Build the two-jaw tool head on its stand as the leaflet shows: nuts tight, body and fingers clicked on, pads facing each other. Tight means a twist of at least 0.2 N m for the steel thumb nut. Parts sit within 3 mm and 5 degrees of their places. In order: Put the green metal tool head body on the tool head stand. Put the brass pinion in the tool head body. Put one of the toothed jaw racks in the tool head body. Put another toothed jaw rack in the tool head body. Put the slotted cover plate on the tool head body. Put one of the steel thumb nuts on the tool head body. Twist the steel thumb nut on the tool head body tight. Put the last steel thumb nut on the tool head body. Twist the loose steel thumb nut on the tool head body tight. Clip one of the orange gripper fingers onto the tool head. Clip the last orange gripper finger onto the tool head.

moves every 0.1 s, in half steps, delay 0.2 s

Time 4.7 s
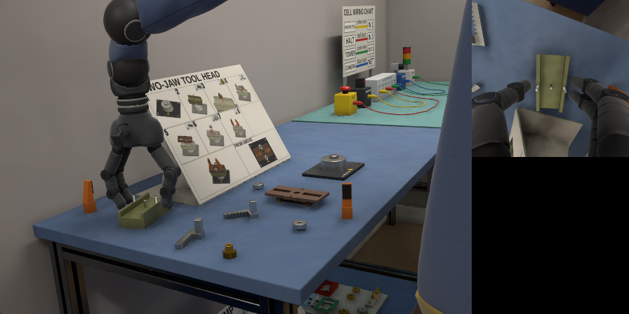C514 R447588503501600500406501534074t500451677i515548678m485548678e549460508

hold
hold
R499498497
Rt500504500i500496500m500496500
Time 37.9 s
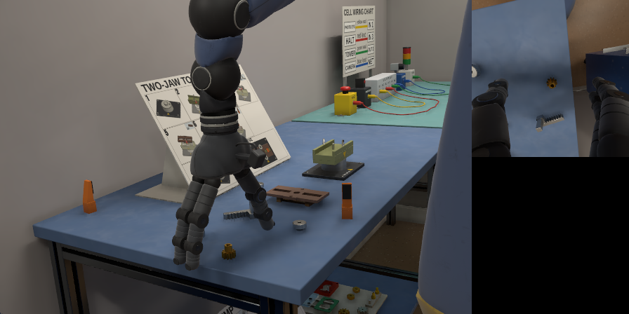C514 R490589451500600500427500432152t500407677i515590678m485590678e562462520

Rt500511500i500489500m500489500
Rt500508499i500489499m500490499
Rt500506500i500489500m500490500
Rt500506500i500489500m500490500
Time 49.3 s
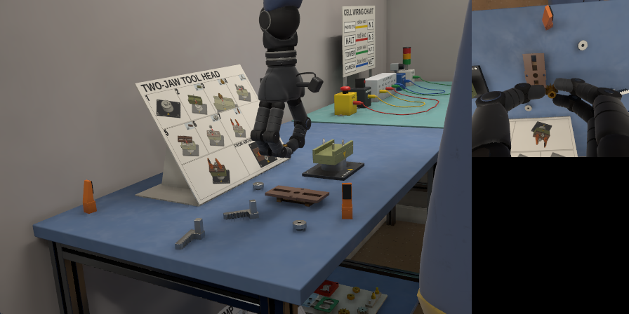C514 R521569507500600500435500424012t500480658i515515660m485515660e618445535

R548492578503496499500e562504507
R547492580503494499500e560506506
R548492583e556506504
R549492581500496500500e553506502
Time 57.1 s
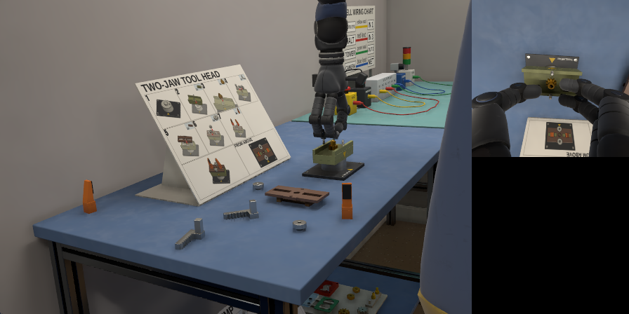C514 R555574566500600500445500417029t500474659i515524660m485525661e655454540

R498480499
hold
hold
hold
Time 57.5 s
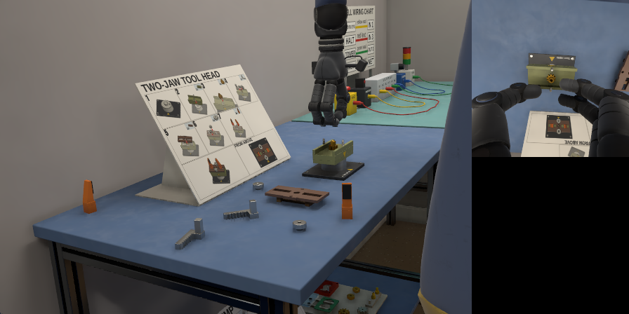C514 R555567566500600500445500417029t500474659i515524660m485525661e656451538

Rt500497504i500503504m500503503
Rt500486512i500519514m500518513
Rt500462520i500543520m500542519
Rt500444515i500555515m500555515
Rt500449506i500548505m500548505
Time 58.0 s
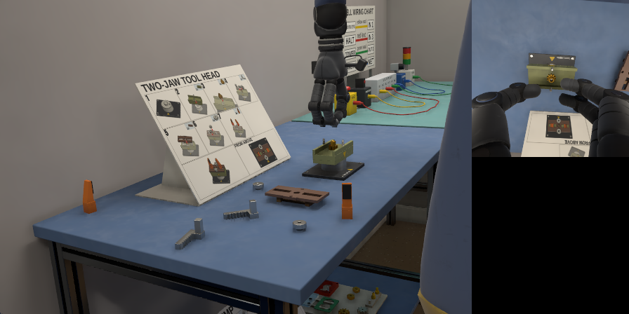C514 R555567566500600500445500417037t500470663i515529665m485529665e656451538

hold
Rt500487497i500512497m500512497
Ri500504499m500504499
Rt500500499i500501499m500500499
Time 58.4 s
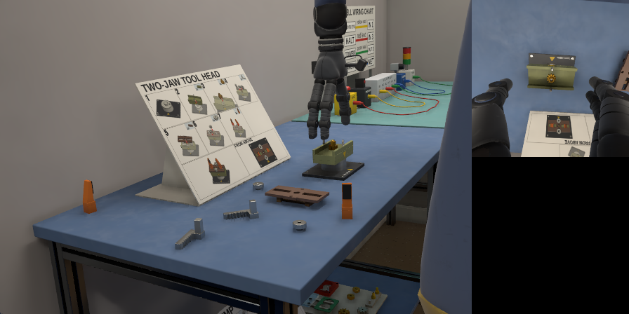C514 R555567566500600500445500417152t500412678i515587679m485587679e656451538

R496496494500496500500t500509500i500491500m500491500e496498500
R493496487500488500500t500512500i500488500m500488500e494496499
R488496480500482500500t500512500i500489500m500488500e491496500
R482496473500474500500t500509500i500489500m500489500e487496500
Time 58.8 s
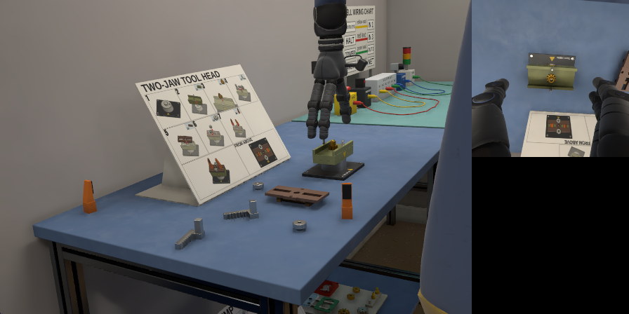C514 R555567566500600500446500416152t500411677i515588678m485587678e656451538

R478496469500468500500t500507500i500489500m500489500e482494500
R476496468500464500500t500505500i500489500m500489500
R475496465500462500500t500505500i500489500m500489500
R475498465500464500500t500506500i500489500m500489500
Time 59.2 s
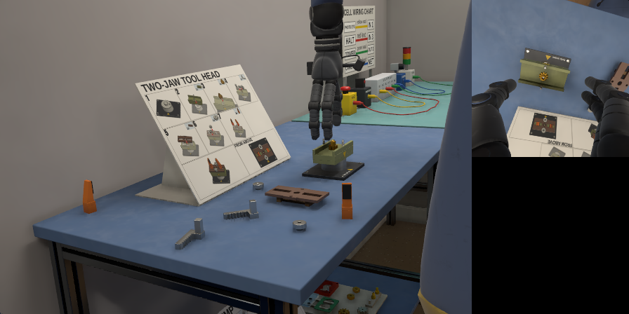C514 R551567561500600500462500407125t500425677i515573679m485572678e653449538

R475496465500462500500t500508500i500489500m500489500
R475496465500462500500t500508500i500489500m500488500
R473496464500462500500t500509500i500489500m500488500e477488497
R473496464500462500500t500509500i500489500m500488500e478486495
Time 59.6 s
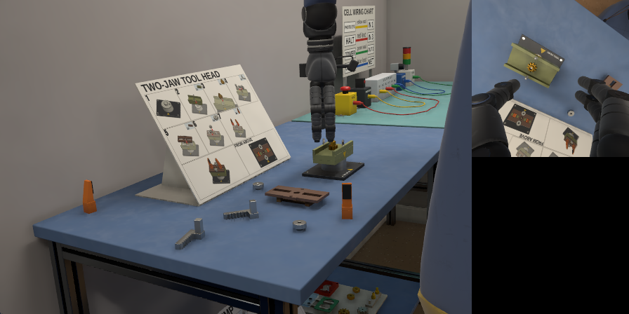C514 R546567554500600500490501401105t500432677i515560678m485559678e648447537

R473494464500462500500t500509500i500488500m500488500e478488495
R475494465499464502500t500509500i500488500m500488500
R475496465500462500500t500509500i500488500m500488500
R475498465500462500500t500510500i500488500m500488500
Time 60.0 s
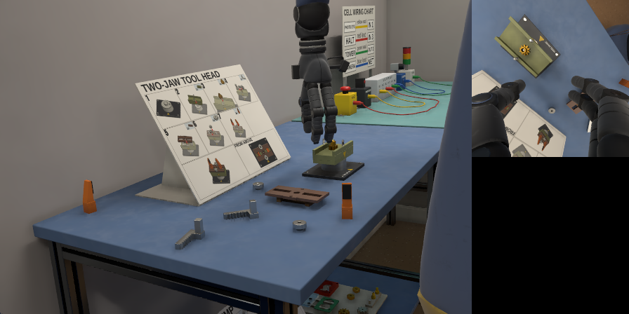C514 R540567547500600501519501402082t500442677i515547678m485545678e643443536

R473496464500462500500t500511500i500487500m500488500
R475494465500462500500t500512500i500487500m500489500
R475496465500462500500t500512500i500494500m500494500e471490494
R475496465500464500500t500513500i500495500m500495500e474488494
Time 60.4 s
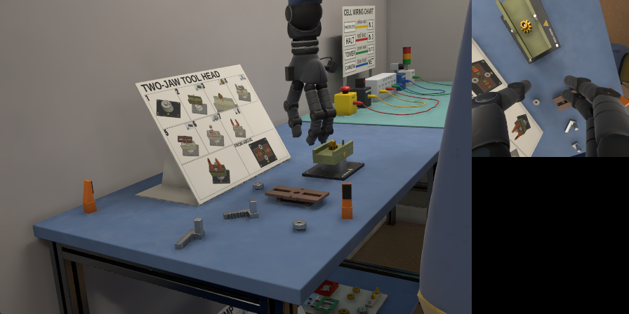C514 R535567540500600501546501411056t500454677i515533679m485531678e637441535

R475496465500462500500t500513500e473492495
R473498464500462500500t500502499i500496499m500497499e473494495
R473500464497462501500t500504499i500495499m500496499e471494494
R474500467498462499500i500499499m500499499e471494494
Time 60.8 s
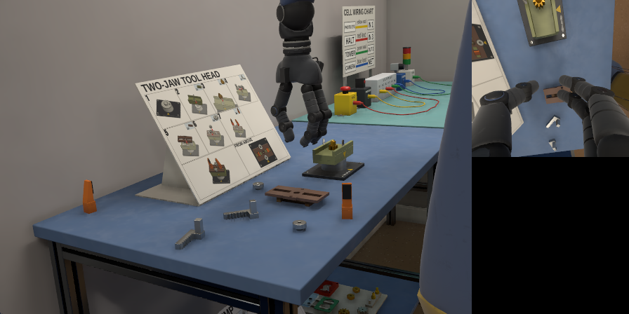C514 R530566533500600501569500428034t500469677i515525679m485524678e631438533

R474500467500462500500t500507499i500498499m500498499e471496494
R473502466500462500500t500506499i500498500m500498500e471498496
R474502467500462500500t500505499i500498500m500498500e471496494
R474502467500464500500t500499501i500501501m500501501e471496494
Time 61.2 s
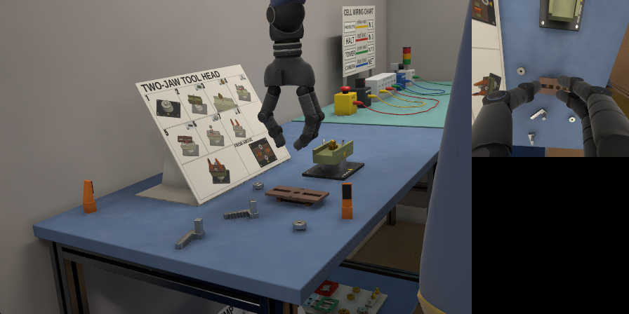C514 R524567526500600500587500451027t500472676i515522677m485522677e624436531

R475502465500462500500t500499501i500503501m500503501e471498494
R473502464499462502500e471496494
R475502465499462502500i500502500
R476502468500462500500
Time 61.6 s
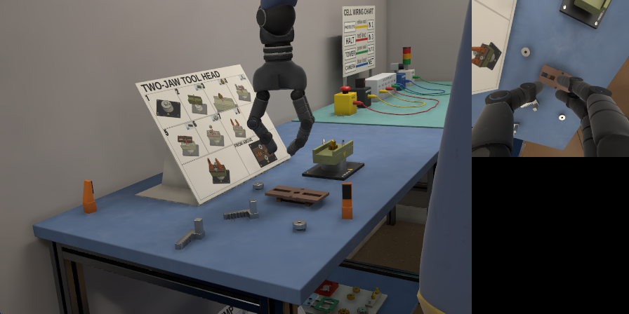C514 R519568519500600500597500477024t500475676i515521678m485521678e617434529

R474502467500462500500
R473502466500462500500
R473502464500462500500
R475504465500462500500
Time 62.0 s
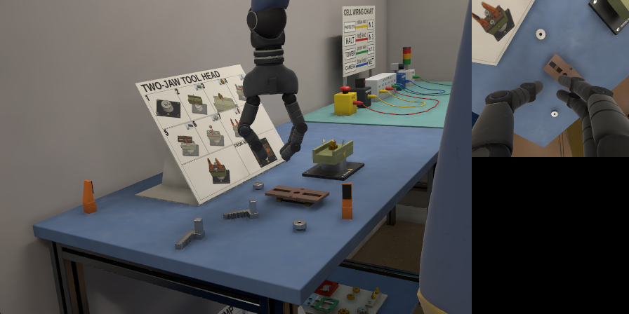C514 R513569512500600500600500506026t500475676i515523678m485523678e610432527

R474502467500464500500e469494486
R474502467499464502500e468494484
R474504467500462500500
R477506466500462500500
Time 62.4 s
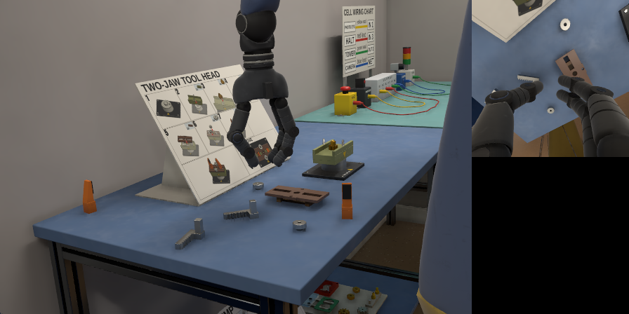C514 R508570505500600500594500534026t500475676i515523678m485523678e602431524

R476514468499466502500
R481526472499472502500
R486532479500478500500
R488530485500486500500
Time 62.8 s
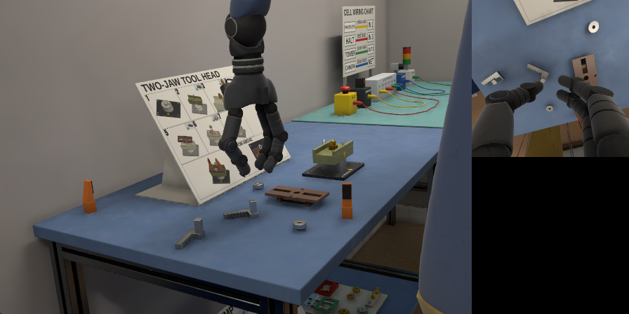C514 R503572498500600500581500559026t500475676i515523678m485523678e595430520

R492518489500494500500
R496506494
hold
hold
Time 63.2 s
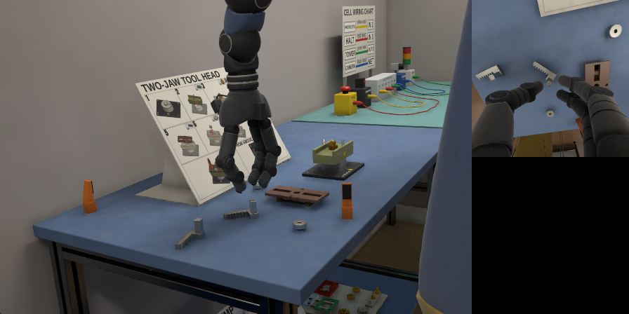C514 R500579495500600500574500568026t500475676i515523678m485523678e590433520

R501502498
R499508497
R499514497
R499518497
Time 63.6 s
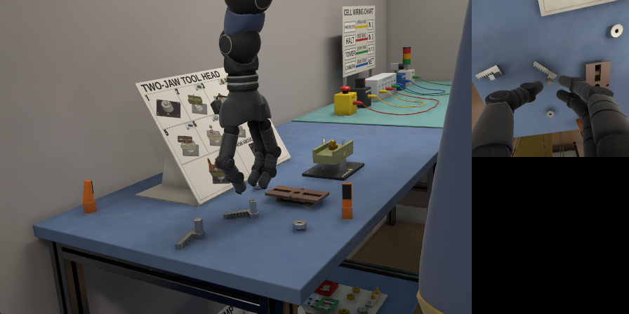C514 R500579495500600500574500567026t500475676i515523678m485523678e590433520

R499522497502498501500
R499524497
R497524496500500500500e488516505
R497520496
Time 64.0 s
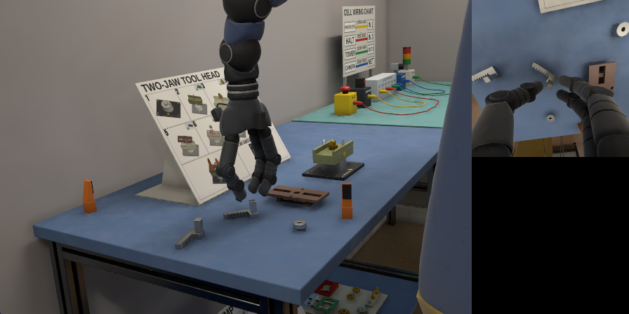C514 R500583495500600500574500568026t500475676i515523678m485523678e588436521

R499514497
R499510497
R499504497
hold
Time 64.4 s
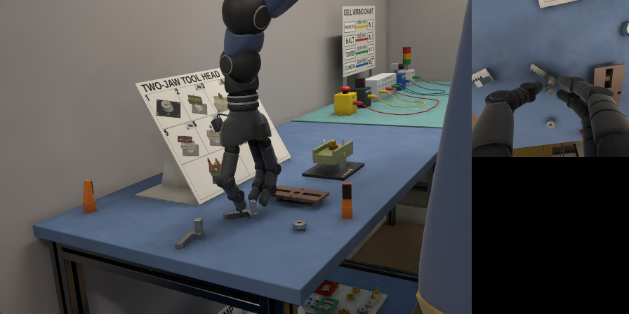C514 R500588495500600500573500568026t500475676i515523678m485523678e586439522

hold
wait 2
Rt500505500i500495500m500495500
hold
Ri500495500m500495500
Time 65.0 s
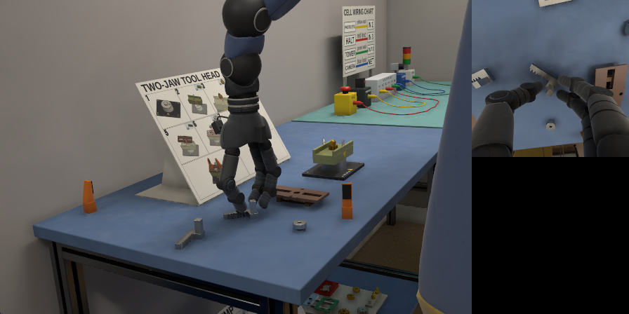C514 R500589495500600500573500568026t500475676i515523678m485523678e586439522

Rt500505500i500495500m500495500
Rt500505500i500495500m500495500
Ri500495500m500495500
Rt500505500i500495500m500494500
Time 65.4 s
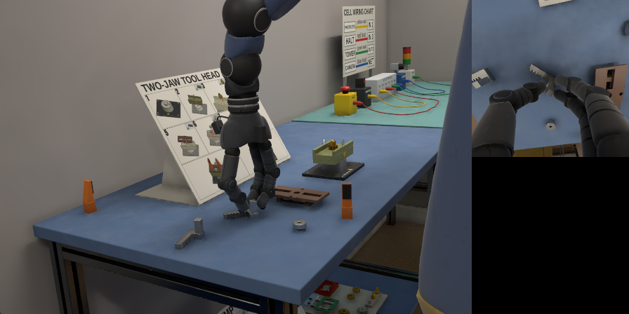C514 R500589495500600500573500568013t500481676i515517678m485517678e586439522

Rt500505500i500495500m500494500
Rt500500501i500495500m500499500
Rt500499500i500495500m500500499
Rt500503498i500499499m500496498
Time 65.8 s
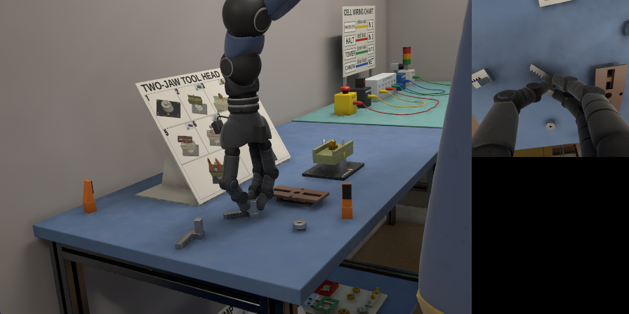C514 R500589495500600500573500568004t500486677i515512678m485513679e586439522

Rt500508497i500498498m500493497
Rt500511496i500496497m500490497
Rt500511496i500495498m500490497
Rt500509496
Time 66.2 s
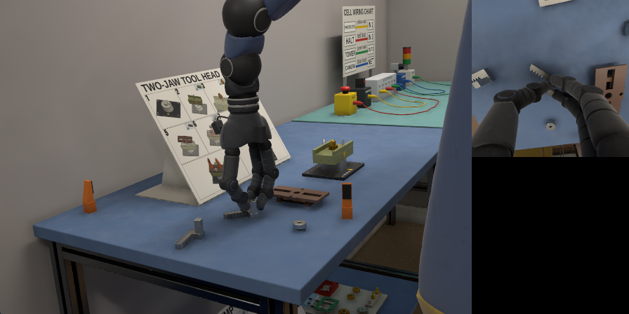C514 R500589495500600500573500568002t500486676i515508677m485513678e586439522

Rm500489496
Rm500488496
hold
hold
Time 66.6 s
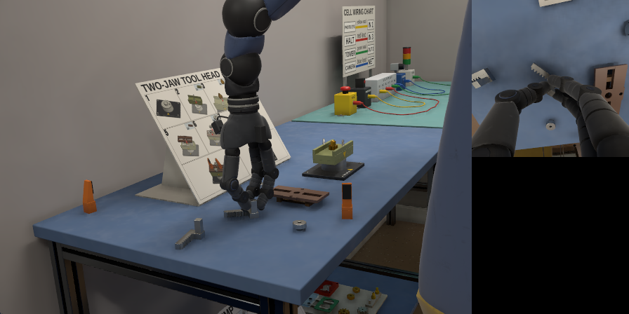C514 R500589495500600500573500568000t500488676i515504675m485513679e586439522

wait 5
R499496497
R499492497
R499488497
R499484497
R499480497
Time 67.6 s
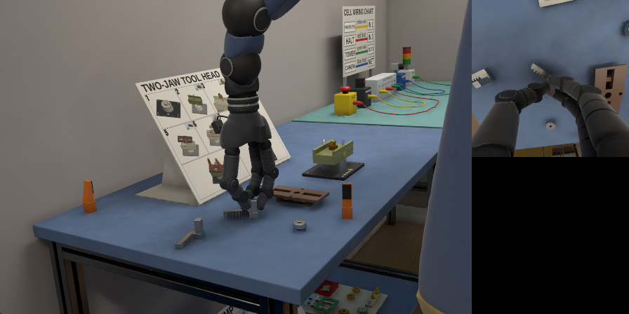C514 R500588495500600500573500568000t500488676i515504675m485513679e586439522

R499480497
R499482497
R499484497
R499486497
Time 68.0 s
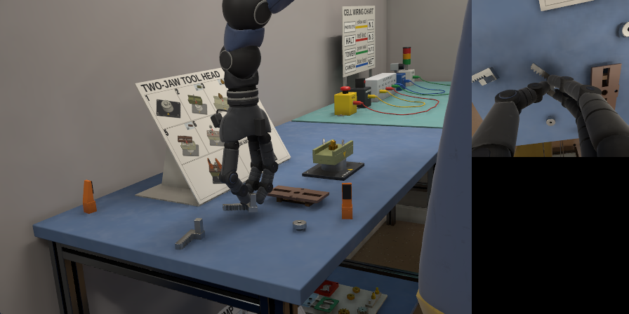C514 R500585495500600500573500568000t500488676i515504675m485513679e587437521

R501490498
hold
R499496497
hold
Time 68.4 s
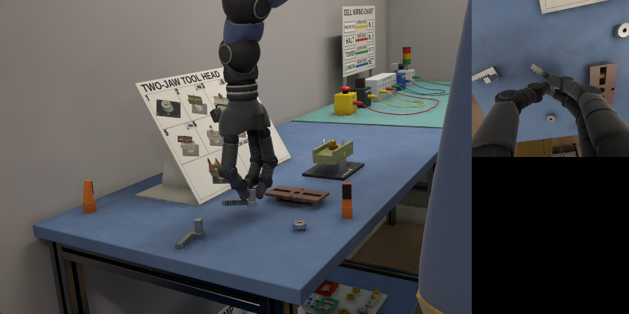C514 R500583495500600500573500568000t500488676i515504675m485513679e588436521

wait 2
R502486501500506500500t500507497m500487495
R505472503500514500500
R506458505502520501500
R507450508500526500500
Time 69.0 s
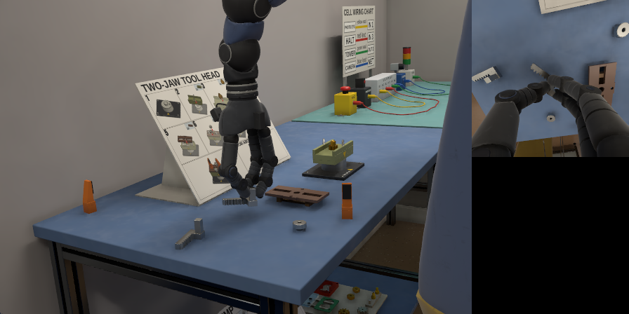C514 R500582495500600500575500567000t500488676i515504675m485513679e588435521

R509448509500530500500e528480498
R515452514500534500500e532480498
R519460521499534497500
R522474527499534497500
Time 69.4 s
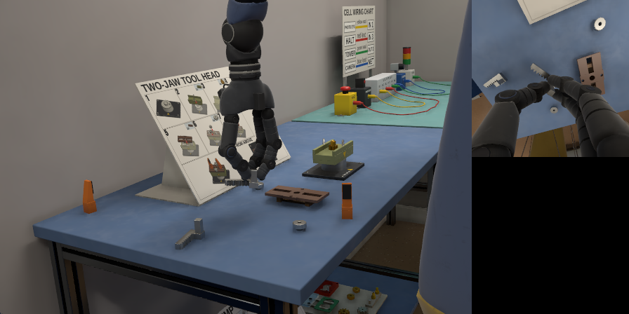C514 R502573497500600500586500552000t500488676i515504675m485513679e595431521

R525486531499536497500
R528492532499536497500
R529494531499534497500
R529492531499534497500
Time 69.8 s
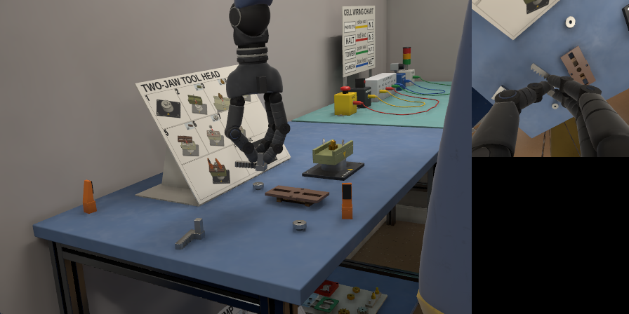C514 R507567503501600499596500527000t500488676i515504675m485513679e602430523

R527492530499534497500
R527494532499534497500
R528494532501534498500e534508513
R528492532501534498500e535506511
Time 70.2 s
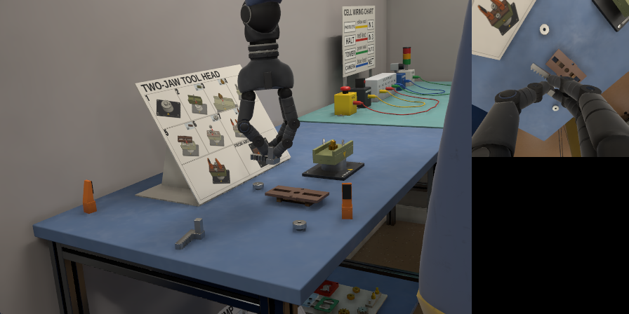C514 R513566511502600497600498501000t500488676i515504675m485513679e610432526

R527492530499534497500e534510513
R528494532499536497500e534512513
R528494532499536497500
R528492532499534497500
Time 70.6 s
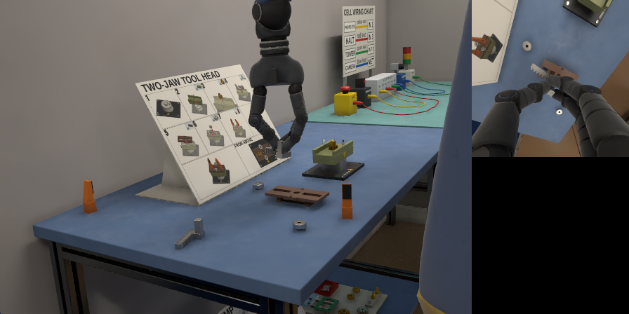C514 R519565518502600496597497475000t500488676i515504675m485513679e618434529

R528492532499534497500
R528492532501534498500
R529492531501534498500
R528492532499534497500
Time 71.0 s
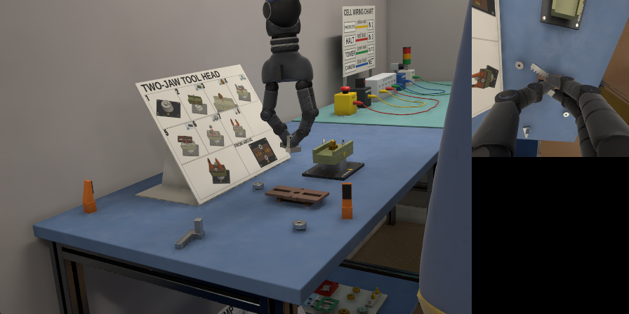C514 R526564526502600494587495451000t500488676i515504675m485513679e626436531

R527494532499536497500e529512508
R527494532499536497500e532512507
R528492532499534497500e534512508
R527492530499534497500e532514507
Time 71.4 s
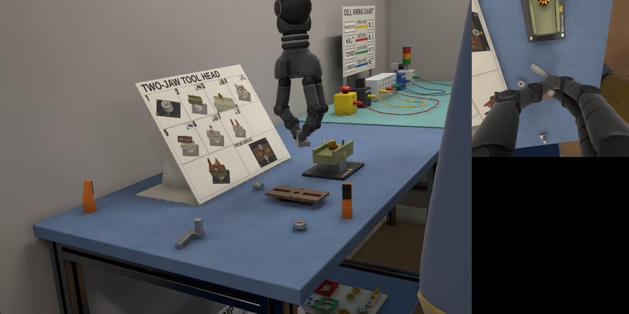C514 R532563534502600493571494430000t500488676i515504675m485513679e633438533

R527492532501534498500e532514507
R528494532499536497500e533514506
R530492533499536497500e533514506
R528496532499534497500e530516507
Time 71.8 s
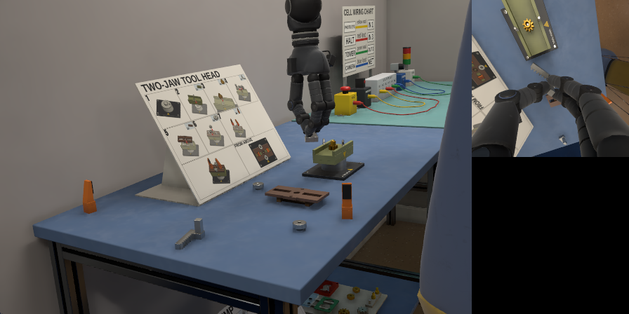C514 R538562542501600492550493414000t500488676i515504675m485513679e641441535

R529500535501534498500e532518507
R531508536501534498500e534522508
R532516534500532500500t500507498m500487494e531526509
R530520533500528500500
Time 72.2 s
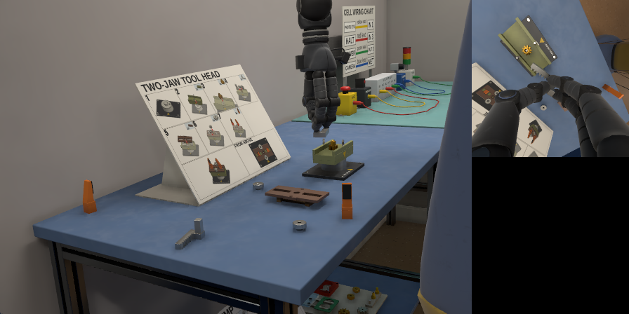C514 R545562550500600491525491404000t500488676i515504675m485513679e648444536

R525516526500522500500
R517512520501516498500
R507506508
R503500499502502501500
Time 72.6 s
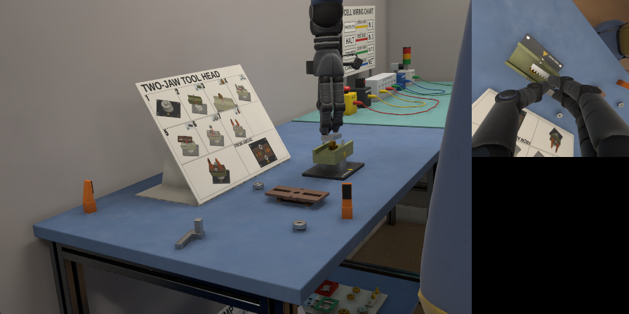C514 R551567557498599490504490401000t500487677i515504675m485512679e654448537

hold
R500496496500500500500
R499496497
hold
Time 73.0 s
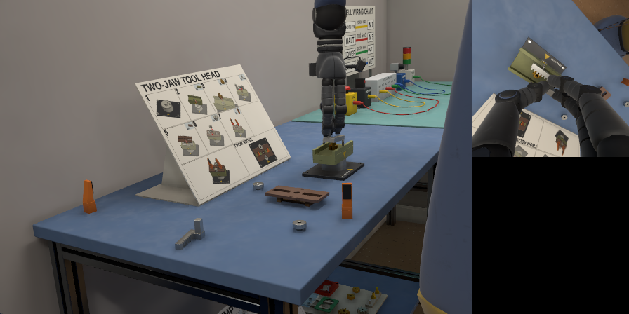C514 R552568559497600491501491400000t500487677i515504675m485512679e656450538

hold
hold
R499498497501500498500
R497498496502500496500
R496500495505500496500
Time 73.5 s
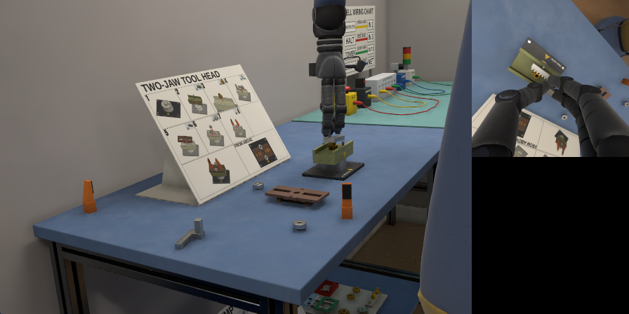C514 R552568559498600491501491400000t500487677i515504675m485512679e655449538

R496502495505500496500
R498504495505500494500
R498504495505500494500
R496504495505500494500
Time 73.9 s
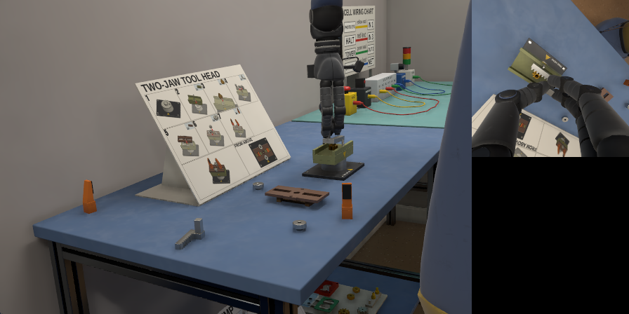C514 R552569559500600493501493400000t500487677i515504675m485512679e653449538

R497502496505502494500
R497500496505502496500
R497498496504500497500
R499498497
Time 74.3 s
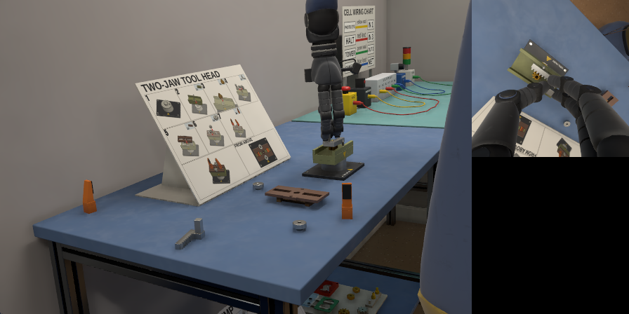C514 R552570558505600497500497400000t500487677i515504675m485512679e648448538

hold
hold
hold
hold
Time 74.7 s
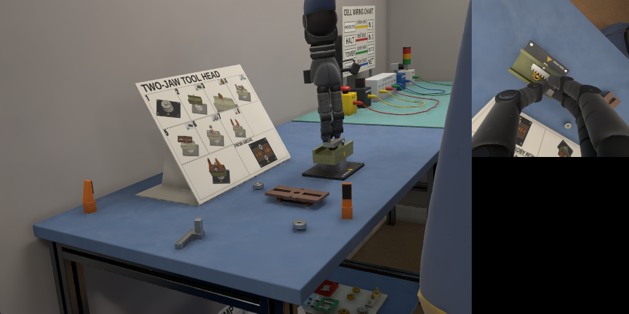C514 R551571558506600498500498400000t500487677i515504675m485512679e647448538

hold
R500498496
hold
R499500497
hold
R500498496
R500498496
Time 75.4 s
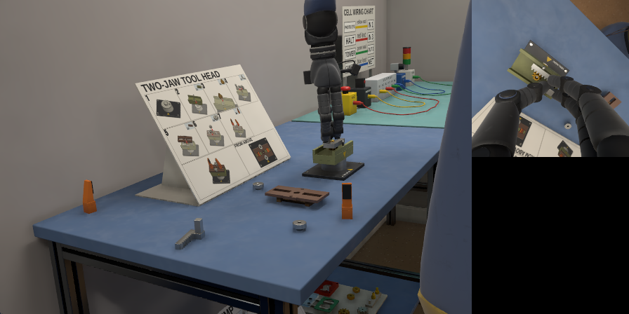C514 R551571558506600498500498400000t500487677i515504675m485512679e647448538

hold
hold
Rt500509496m500489495
hold
hold
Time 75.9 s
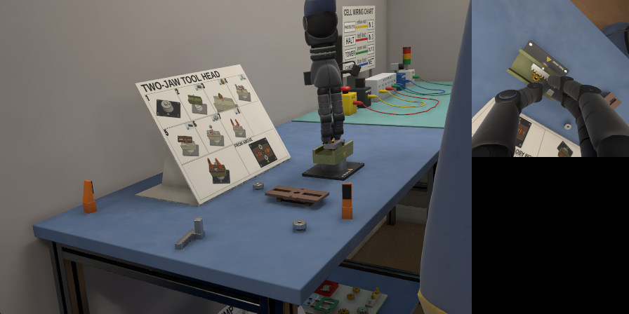C514 R552572558506600498500498400000t500487677i515504675m485512679e647448538

hold
R499498497
hold
R500498496
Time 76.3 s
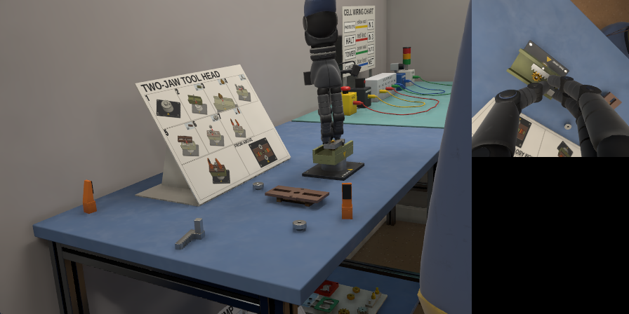C514 R552572558506600498500498400000t500487677i515504675m485513679e647448538

R500500496
R499500497
R499500497
R499496497
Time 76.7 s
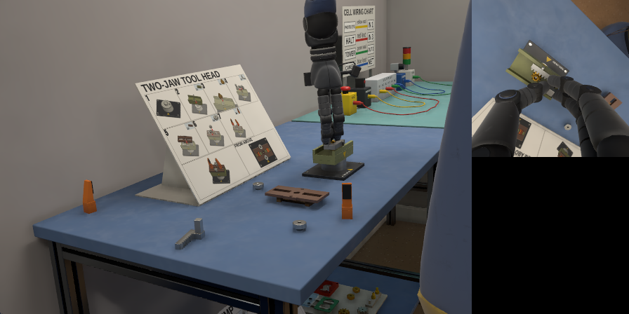C514 R552572558506600498500498400000t500487677i515504675m485513678e647448538

hold
hold
hold
hold
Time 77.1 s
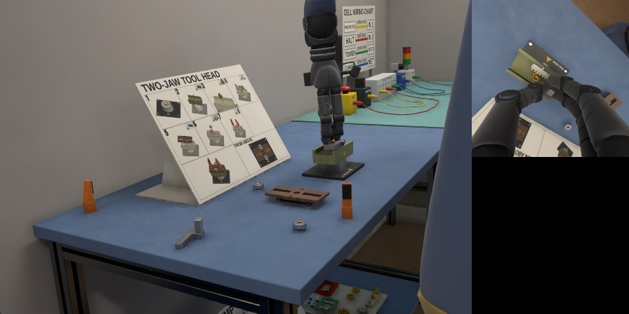C514 R551572558506600498500498400000t500487677i515504675m485513678e647448538

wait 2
R499496497502500501500
hold
R501496498501500503500
hold
R499496497502500501500
hold
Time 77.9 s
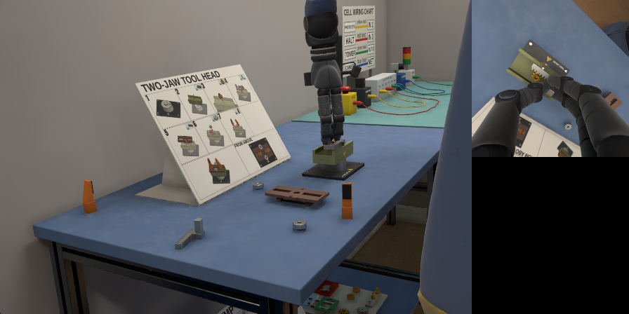C514 R552572558505600498500498400000t500487677i515504675m485513678e648449538

hold
hold
hold
hold
